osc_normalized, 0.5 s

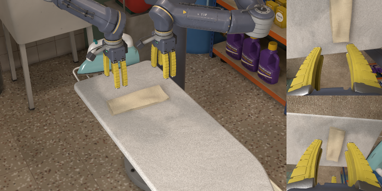R 648 -100 1020, 0 0 -100, -77 -63 0, 71. L 554 61 1020, 0 0 -100, -77 -63 0, 71. Camera 2051 336 2015, -79 -19 -59, -22 98 -2

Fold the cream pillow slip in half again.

done
